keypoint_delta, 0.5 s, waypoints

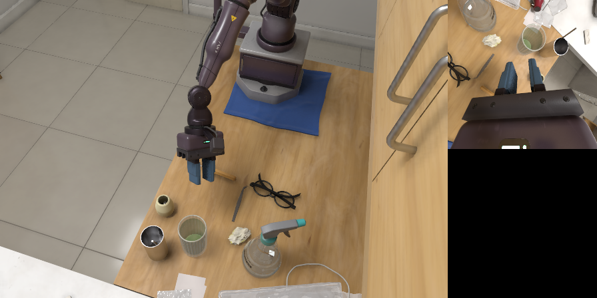R -37 659 405, 3 76 -65, -84 -33 -43, 24. Camera 845, 2 81 59, 100 -2 0

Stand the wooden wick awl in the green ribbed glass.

R574513510477543593481543558
